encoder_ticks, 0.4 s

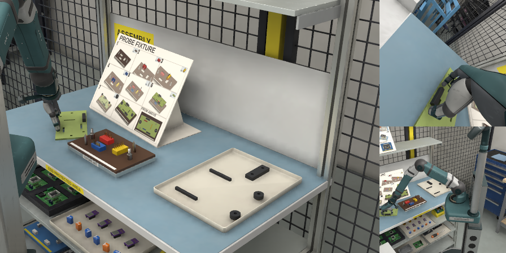R joints 1 53 96 -5 -19, 673 -7 874, 0 -19 -98, 97 24 -5, 40, tips 15 9 125, 15 84 125, 7 44 71. Torso joints 718. Base. Camera -906 -447 1608, 91 -1 -42, 0 -100 1
2059,2656,3139,1993,1833,40,15,9,125,15,84,125,7,44,71,718,0,0,2048

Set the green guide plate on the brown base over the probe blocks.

2084,2603,3141,2087,1879,20,15,22,125,15,69,125,7,43,75,718,0,0,2048
